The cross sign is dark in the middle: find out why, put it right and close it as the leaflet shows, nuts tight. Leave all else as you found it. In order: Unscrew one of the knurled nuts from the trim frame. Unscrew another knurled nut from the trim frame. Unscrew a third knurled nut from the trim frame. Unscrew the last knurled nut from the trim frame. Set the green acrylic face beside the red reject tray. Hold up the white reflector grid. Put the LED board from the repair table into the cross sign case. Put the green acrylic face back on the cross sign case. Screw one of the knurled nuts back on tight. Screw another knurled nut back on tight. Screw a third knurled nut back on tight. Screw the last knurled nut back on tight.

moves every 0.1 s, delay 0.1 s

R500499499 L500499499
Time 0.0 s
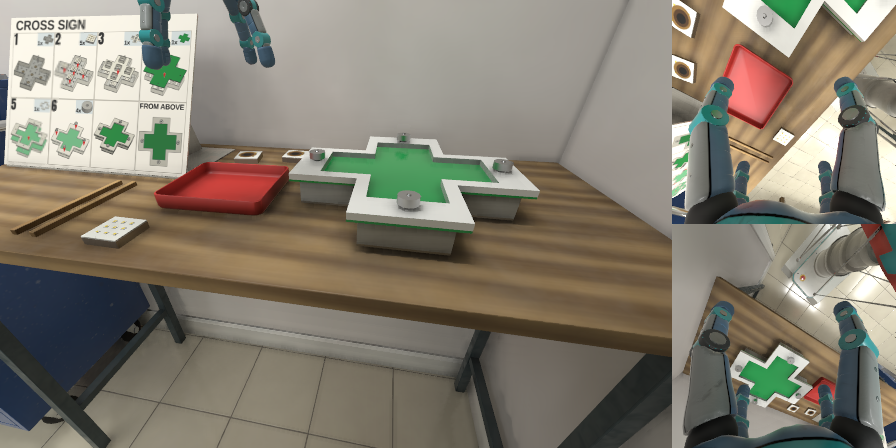C532 R543478280500600499407500538126t500427623i572500623m500572623r428500623e569392221 L464500340500600499593500463126t500573623i573500623m500427623r427500623e400471318 E522531

R500497499 L500497499
R500493499e501495500 L500493499e499493499
R499487499e501488500 L499486499e499486499
R499481499e500482500 L499481499e499481498
R500477499e500480499 L500477499e500478499
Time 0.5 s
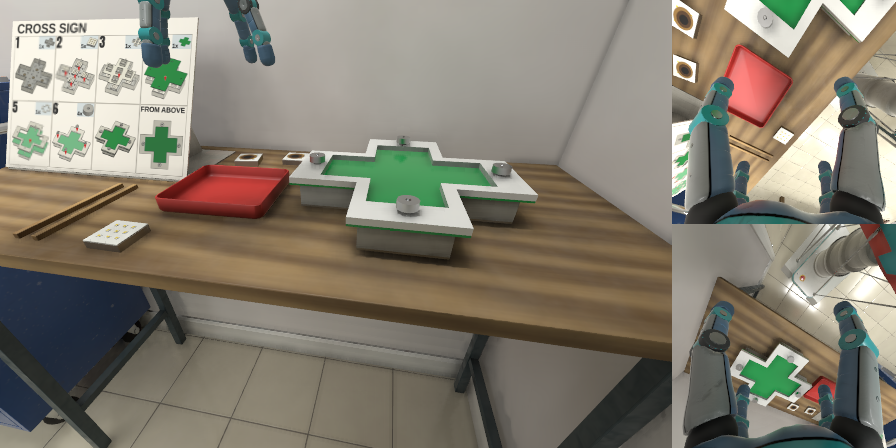C532 R543477280500600499407500538126t500427623i572500623m500572623r428500623e569391220 L464500340500600499593500463126t500573623i573500623m500427623r427500623e399469317 E522531

R500473499e501479498 L500473500e501475499
R500474499e502479499 L500473500e500476499
R500475499e501479499 L500475499e500477499
R499478499e500480500 L500479499e499479499
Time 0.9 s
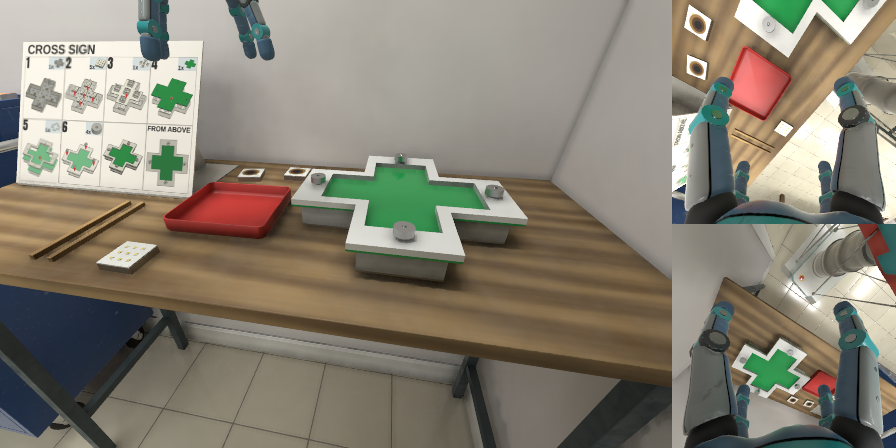C532 R543476280500600499407500538126t500427623i572500623m500572623r428500623e570392220 L464499341500600499593500463126t500573623i573500623m500427623r427500623e400468317 E522531

R499479499e500480500 L500479499e499480499
R500479500e500480500 L499478499e499479499
R500479500e501480501 L499479499e499479499
R500479499e501480501 L500479499e499479499
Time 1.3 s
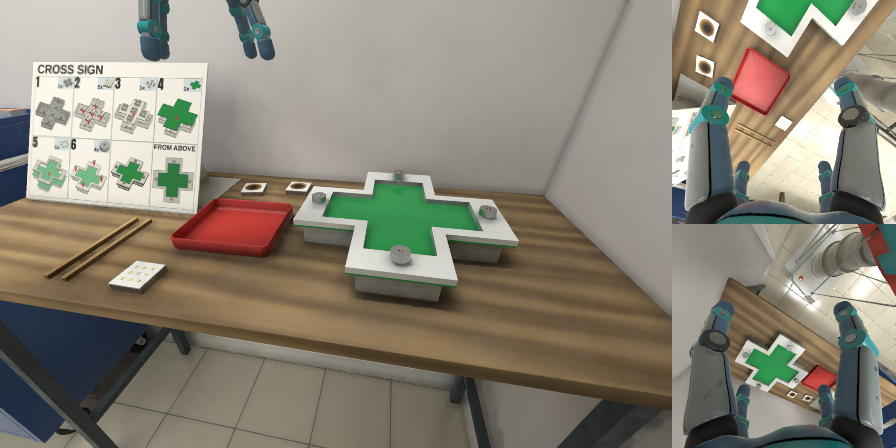C532 R543476280500600499407500538126t500427623i572500623m500572623r428500623e570392220 L464499341500600499593500463126t500573623i573500623m500427623r427500623e400468317 E522531

R500478499e501479500 L500478499e500479499
R500478499e500479500 L500477499e500479499
R499478499e501479500 L500478499e500479499
R499477499e501479500 L500478499e500478499
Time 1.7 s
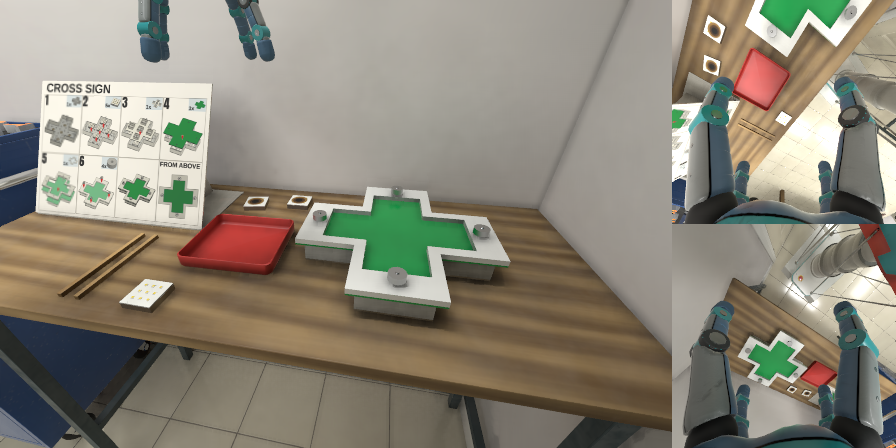C532 R543476280500600499407500538126t500427623i572500623m500572623r428500623e570392220 L464499341500600499593500463126t500573623i573500623m500427623r427500623e400468317 E522531

R500477499e501479500 L500478500e500478499
R500479499e501480501 L500478500e499479499
R500479499e501480501 L499478499e499479500
R500478500e501480501 L499478499e499479499
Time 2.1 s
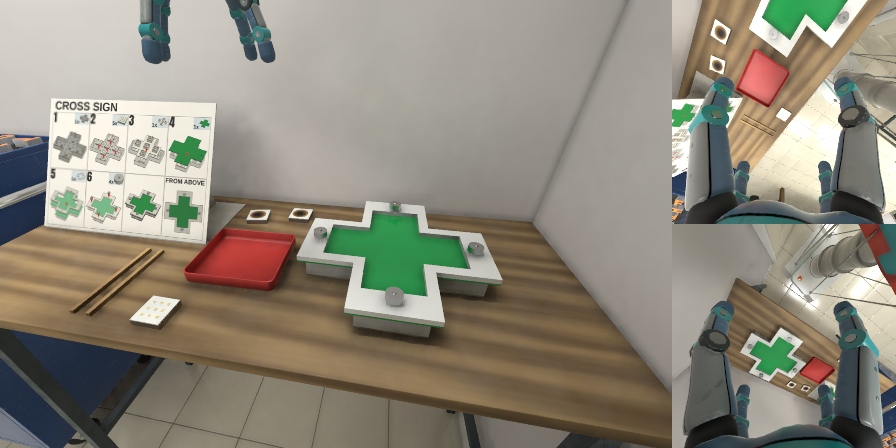C532 R543477280500600499407500538126t500427623i572500623m500572623r428500623e571392220 L464499341500600499593500463126t500573623i573500623m500427623r427500623e400467317 E522531

R500481500e501480502 L500481499e499480499
R499487499e501483503 L500487499e499484499
R499493499e501491502 L500493499
hold
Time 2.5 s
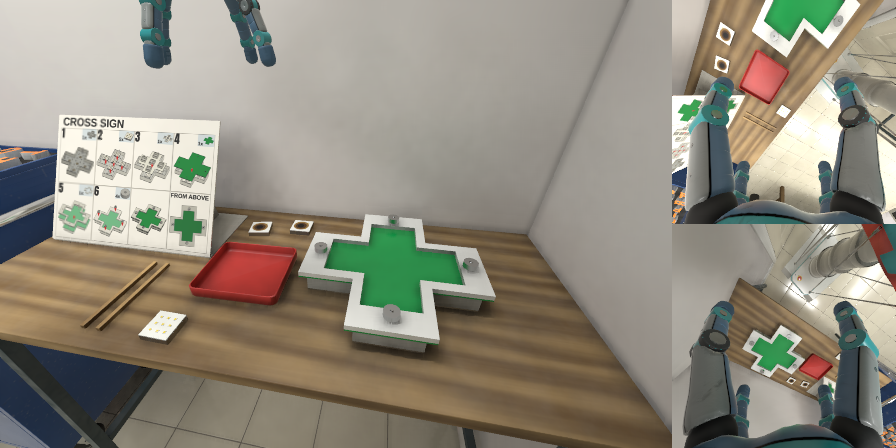C532 R543478280500600499407500538126t500427623i572500623m500572623r428500623e571394221 L464501341500600499593500463126t500573623i573500623m500427623r427500623e399469316 E522531

hold
hold
hold
hold
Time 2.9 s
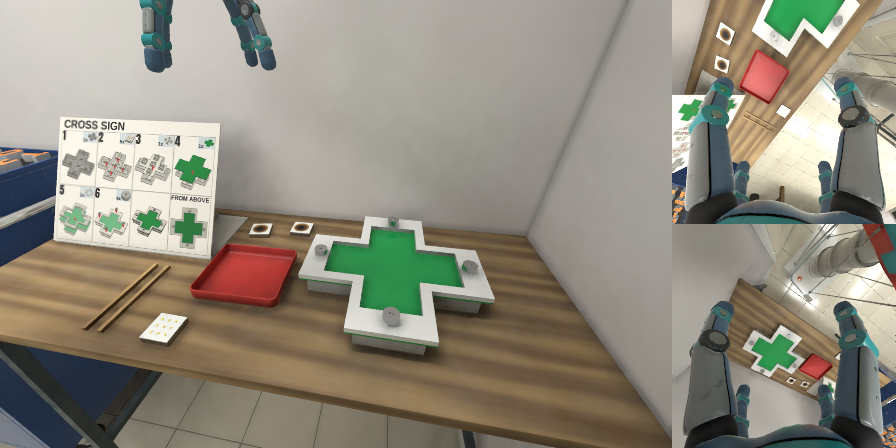C532 R543478280500600499407501538126t500427623i572500623m500572623r428500623e571394221 L464501341500600499593500463126t500573623i573500623m500427623r427500623e399469316 E522531

R500498499 B496500504
B485500513
B471499526
L496496493 B459499538
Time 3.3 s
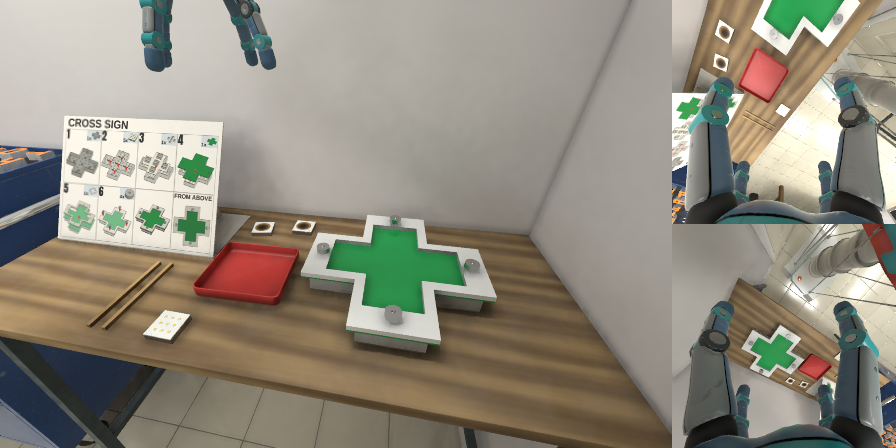C532 R543478280500600499407500538126t500427623i572500623m500572623r428500623e570394218 L464501341500600499593500463126t500573623i573500623m500427623r427500623e397469311 E522531

R496496493 B449500546
B443500555
R500500501 L500499501 B441501563
L499499501 B444501565
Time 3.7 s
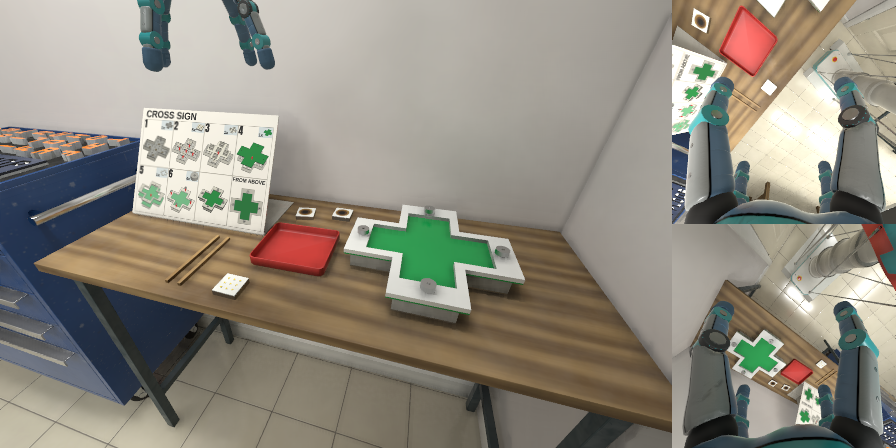C531 R543478280500600499407501538126t500427623i572500623m500572623r428500623e570394220 L464501341500600499593500463126t500573623i573500623m500427623r427500623e397469312 E522531

B450502563
B460502558
B472503550
B487503536
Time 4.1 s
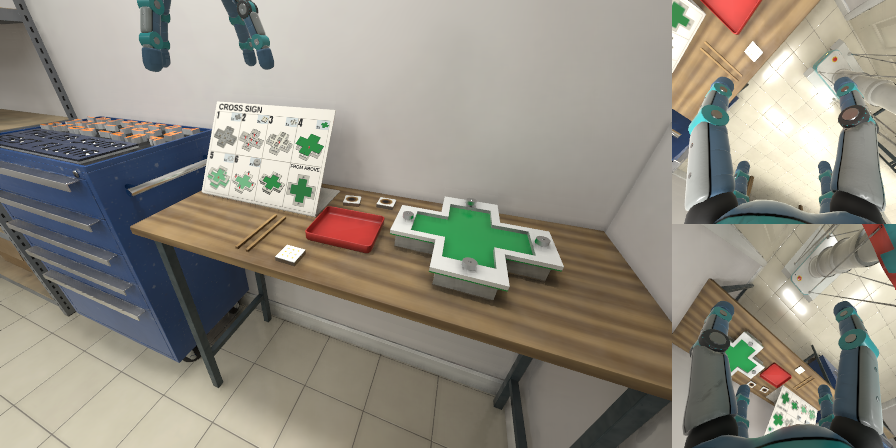C531 R543478280500600500407500538126t500427623i572500623m500572623r428500623e571394223 L464500341500600500593500463126t500573623i573500623m500427623r427500623e397469315 E522531

B500503525
R502500503 L503500503 B510503520
B520503522
B530504523
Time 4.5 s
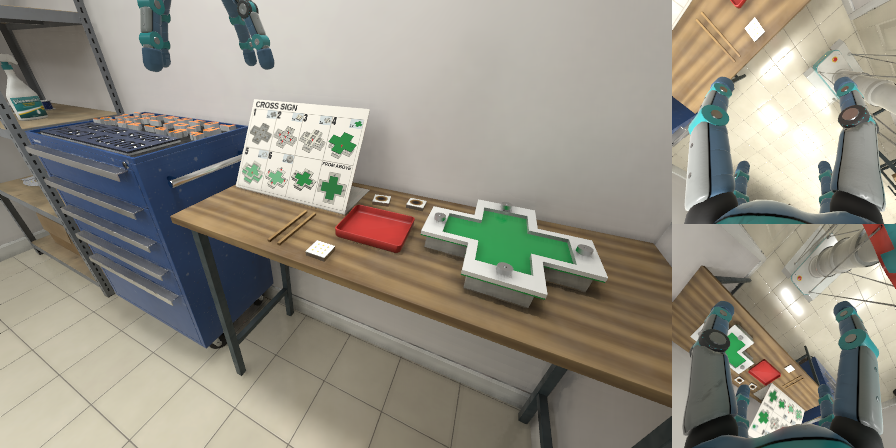C531 R543478280500600499407500538126t500427623i572500623m500572623r428500623e571394224 L464501341500600499593500463126t500573623i573500623m500427623r427500623e398469317 E522531

B538504525
L500501503 B545504531
B553505541
B559506548
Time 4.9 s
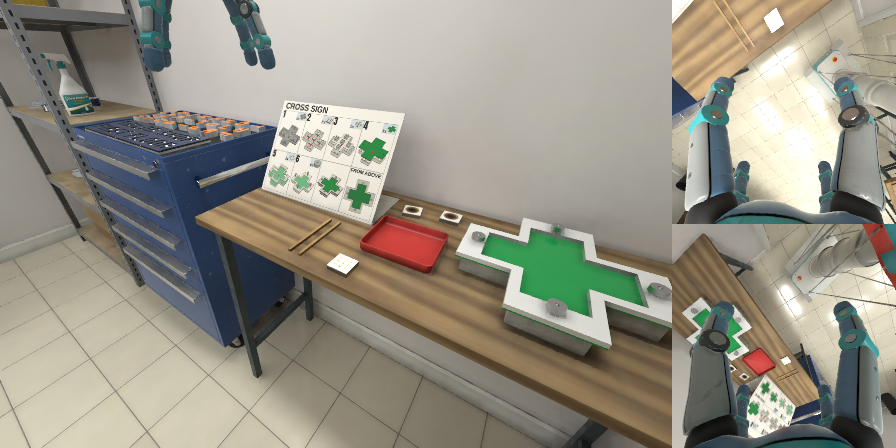C531 R543478280500600499407500538126t500427623i572500623m500572623r428500623e572394226 L464501341500600499593500463126t500573623i573500623m500427623r427500623e398469317 E522531

B563507550
B567509554
L499499500 B570510554
B572511553
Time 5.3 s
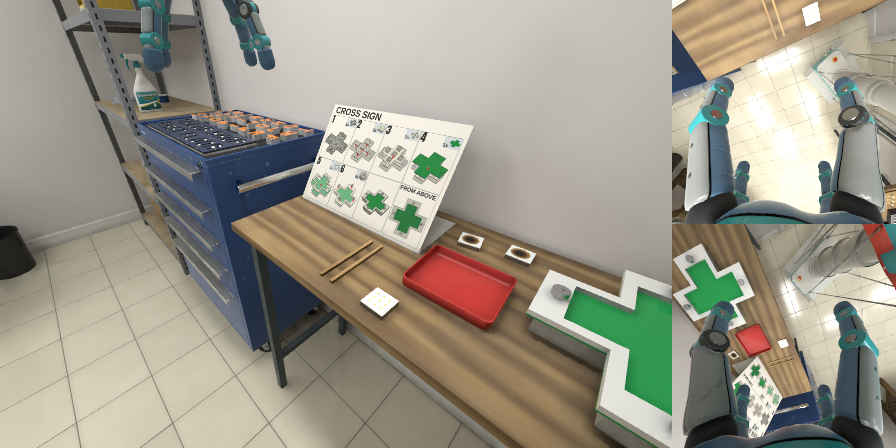C532 R543478280500600499407500538126t500427623i572500623m500572623r428500623e572394227 L464501341500600499593500463126t500573623i573500623m500427623r427500623e398469317 E522531

B572513552
B571514552
B569515547
B566516541
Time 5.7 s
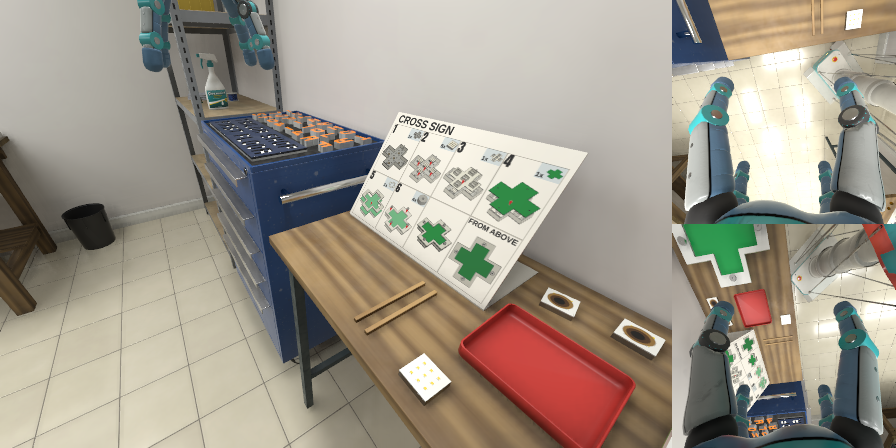C532 R543478280500600499407500538126t500427623i572500623m500572623r428500623e572394226 L464501341500600499593500463126t500573623i573500623m500427623r427500623e398469317 E522531

B561517536
B556518531
B549519524
B540520516
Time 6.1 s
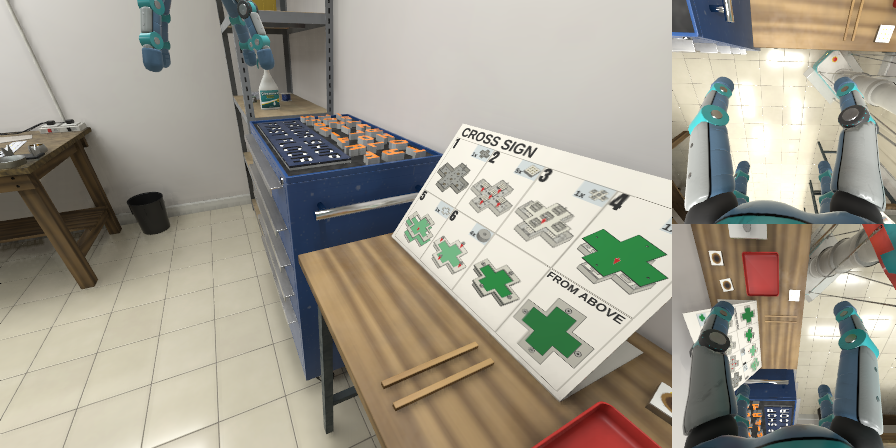C532 R543478280500600499407501538126t500427623i572500623m500572623r428500623e572394225 L464501341500600499593500463126t500573623i573500623m500427623r427500623e398469317 E522531

B531521507
L499497496 B522522497
B513523488
B505523480
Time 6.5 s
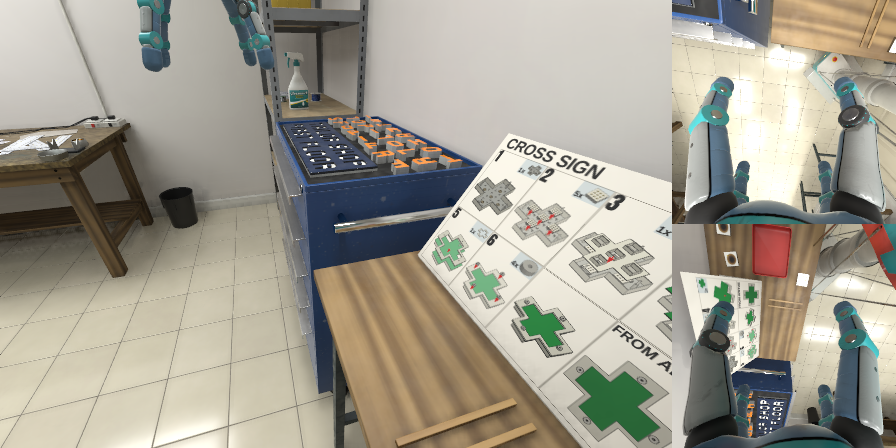C532 R543478280500600499407501538126t500427623i572500623m500572623r428500623e571394221 L464501341500600499593500463126t500573623i573500623m500427623r427500623e399469316 E522531

R500498497 L500498498 B500523476
B498522482
B498521486
B498520481
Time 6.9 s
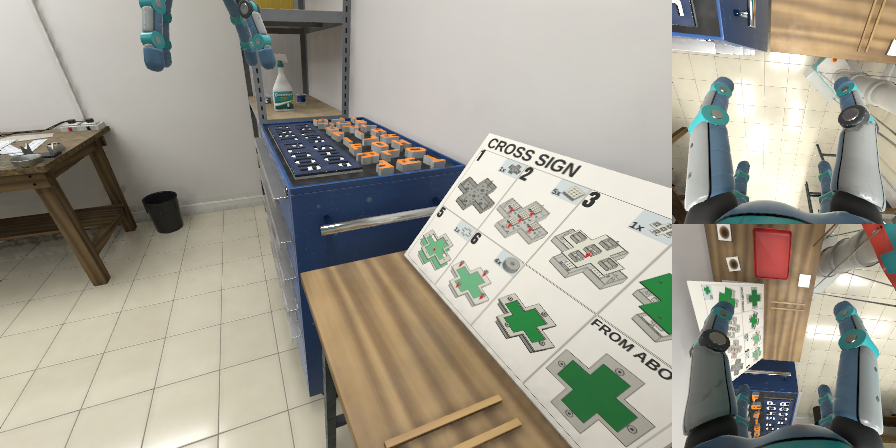C532 R543478280500600499407500538126t500427623i572500623m500572623r428500623e571394221 L464501341500600499593500463126t500573623i573500623m500427623r427500623e400469317 E522531

B498520475
L501498498 B497519470
B497518464
R500499499 B497516462
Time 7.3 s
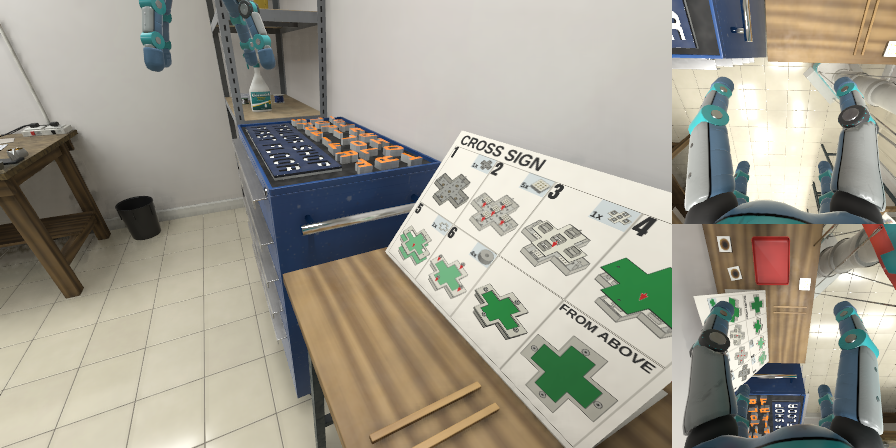C532 R543478280500600499407501538126t500427623i572500623m500572623r428500623e571394220 L464501341500600499593500463126t500573623i573500623m500427623r427500623e401469317 E522531

B497515455
B496514449
L501499499 B496512445
L501499499 B497510442
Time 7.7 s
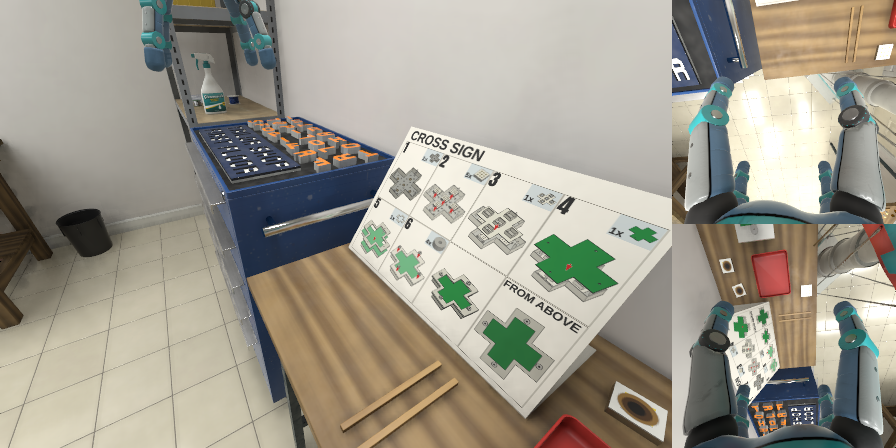C532 R543478280500600499407500538126t500427623i572500623m500572623r428500623e571394219 L464501341500600499593500463126t500573623i573500623m500427623r427500623e401469318 E522531

R500499499 B497508437
B497507429
R501499499 B498505426
B498503424
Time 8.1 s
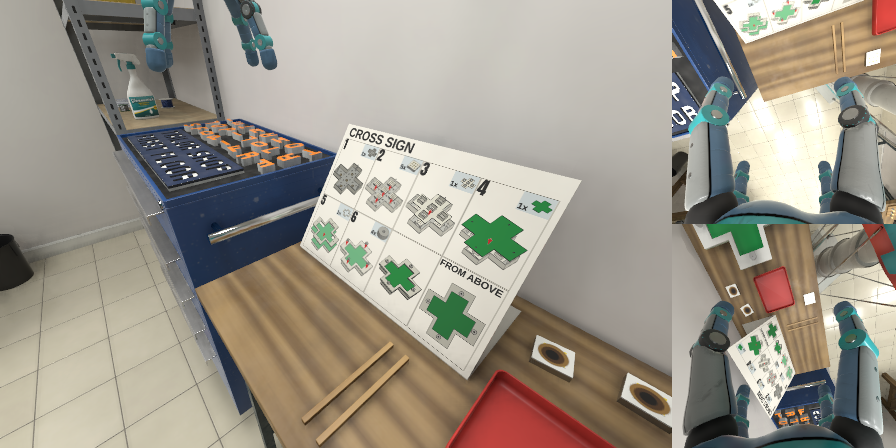C532 R543478280500600499407500538126t500427623i572500623m500572623r428500623e571394219 L465501341500600499593500463126t500573623i573500623m500427623r427500623e402469319 E522531

L500499500 B498501421
B498498419
B498496416
R501499500 B498494413
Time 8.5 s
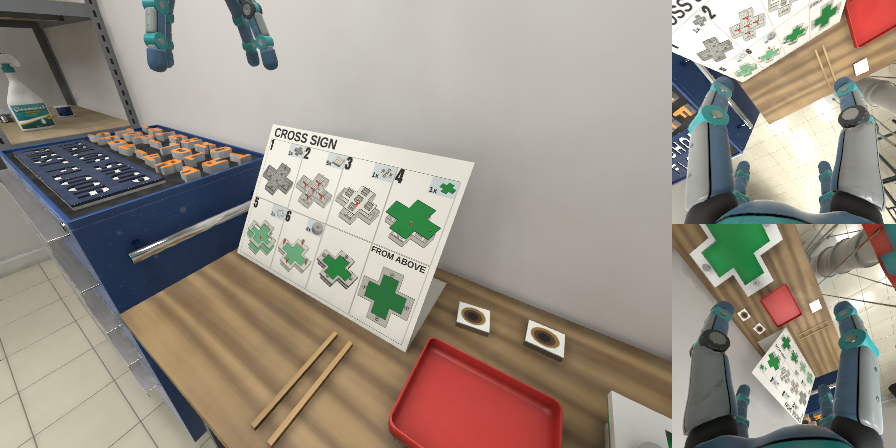C532 R543478280500600499407500538126t500427623i572500623m500572623r428500623e571394218 L465501341500600499593500463126t500573623i573500623m500427623r427500623e403469319 E522531

B498491412
B498489411
B497486410
B496484412
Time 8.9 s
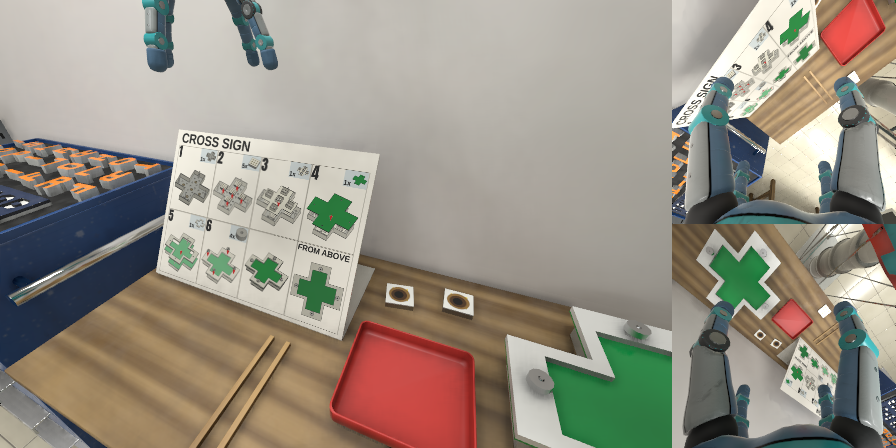C532 R544478280500600499407500538126t500427623i572500623m500572623r428500623e572394219 L465501341500600499593500463126t500573623i573500623m500427623r427500623e403469319 E522531

L500498499 B496481412
B496478411
L501499500 B496475413
B497473412
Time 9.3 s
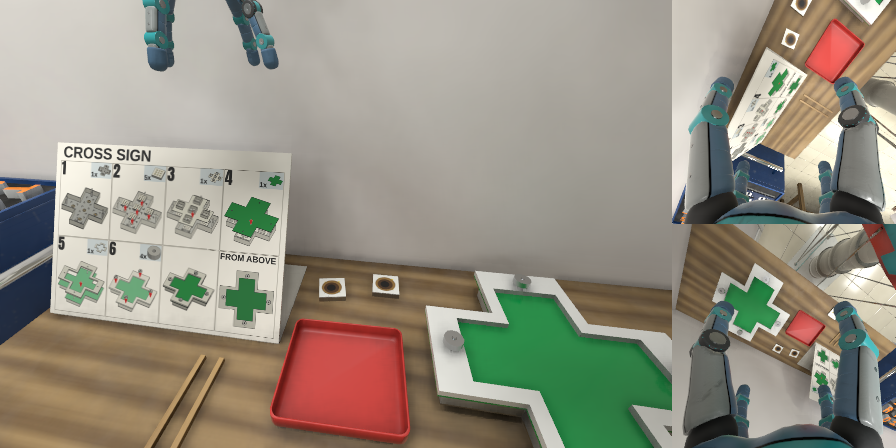C532 R544478280500600499407500538126t500427623i572500623m500572623r428500623e571394219 L465501341500600499593500463126t500573623i573500623m500427623r427500623e403469319 E522531

R500498498 B498471411
B500468414
R501499500 B501466417
B502464425
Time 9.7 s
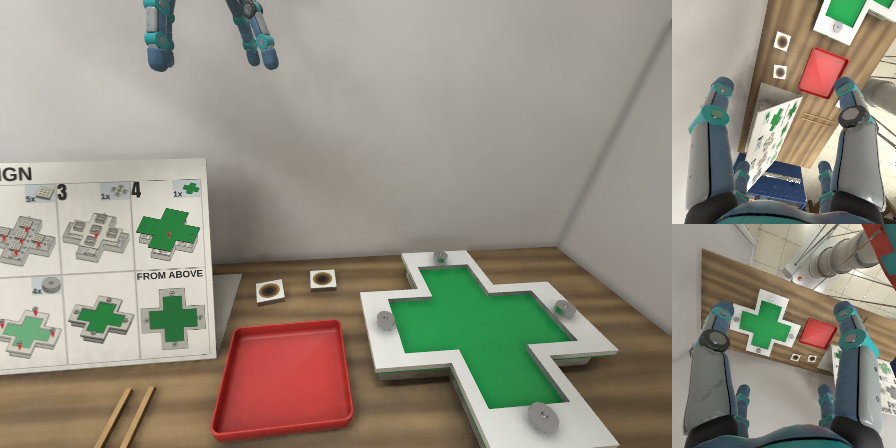C531 R544478279500600499407501538126t500427623i572500623m500572623r428500623e572394219 L465501341500600499593500463126t500573623i573500623m500427623r427500623e404469320 E522531

B502462437
B502460446
B501457452
L499499499 B500455452
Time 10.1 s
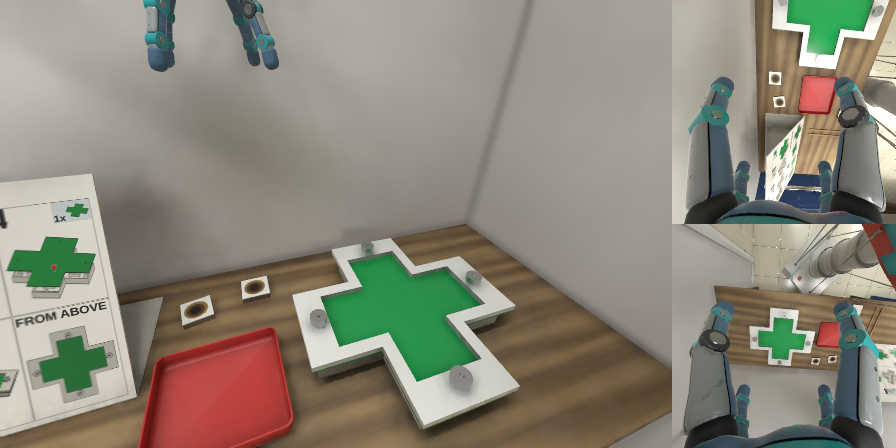C532 R544478280500600499407500538126t500427623i572500623m500572623r428500623e572394220 L465501341500600499593500463126t500573623i573500623m500427623r427500623e402469318 E522531

L500499499 B500454450
B500452451
B500451460
B500449469
